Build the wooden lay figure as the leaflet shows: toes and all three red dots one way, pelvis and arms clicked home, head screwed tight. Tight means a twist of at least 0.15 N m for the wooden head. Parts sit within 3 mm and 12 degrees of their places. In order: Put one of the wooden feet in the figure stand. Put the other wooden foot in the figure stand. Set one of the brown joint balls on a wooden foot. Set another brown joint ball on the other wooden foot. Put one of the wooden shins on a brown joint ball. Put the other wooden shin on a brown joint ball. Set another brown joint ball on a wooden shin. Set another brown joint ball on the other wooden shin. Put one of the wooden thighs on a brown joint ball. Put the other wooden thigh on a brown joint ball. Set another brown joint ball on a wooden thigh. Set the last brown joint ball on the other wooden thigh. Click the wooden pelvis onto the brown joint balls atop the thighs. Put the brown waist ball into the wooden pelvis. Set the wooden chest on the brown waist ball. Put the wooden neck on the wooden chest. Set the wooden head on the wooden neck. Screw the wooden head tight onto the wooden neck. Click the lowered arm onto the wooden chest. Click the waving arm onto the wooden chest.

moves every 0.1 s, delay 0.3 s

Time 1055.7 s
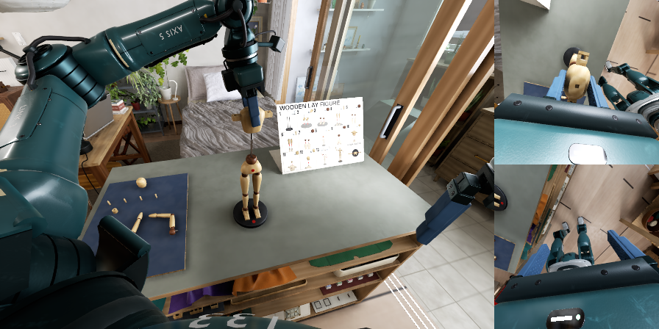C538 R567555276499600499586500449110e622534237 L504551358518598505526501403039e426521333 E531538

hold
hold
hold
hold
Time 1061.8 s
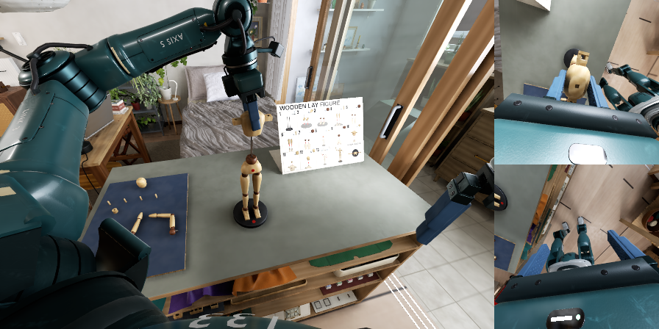C538 R567555276499600500586500449110e622534237 L504555359519598507526501403039e426524334 E531538

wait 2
L500499500
L500492500
L500486498
L497486493
L494492488
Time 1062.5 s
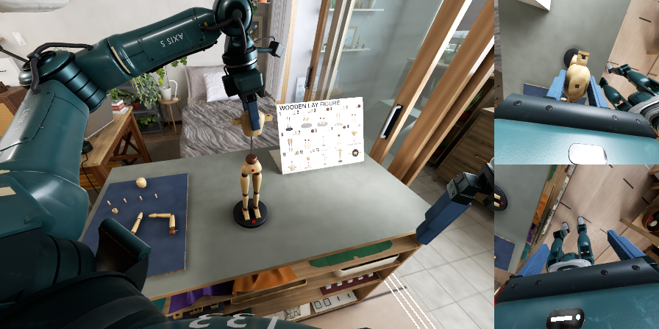C538 R567555276499600500586500449110e622534237 L504554359518598506526501403039e426523334 E531538

L492497486499500500500
L493499486
L496499491
hold
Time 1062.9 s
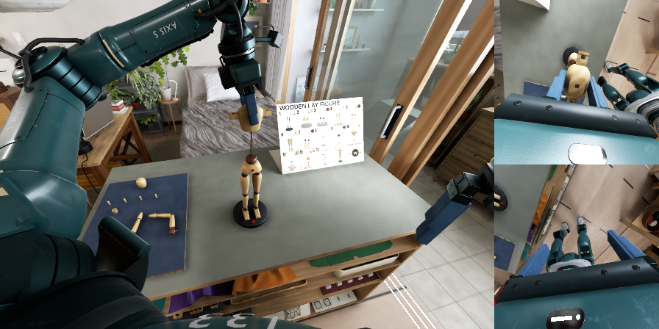C538 R567555276499600500586500449110e622534237 L502550356518598506526501403039e425522333 E531538

hold
hold
L500500501
L501500503
L502501504
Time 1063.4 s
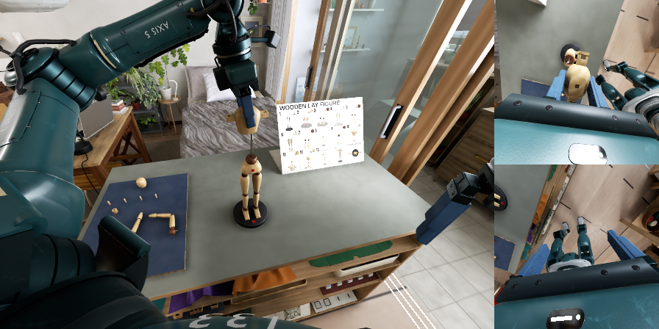C538 R567555276499600500586500449110e622534237 L501549353518598505526500403039e423522332 E531538

L503501505
L503500505
L502500505
L502501505
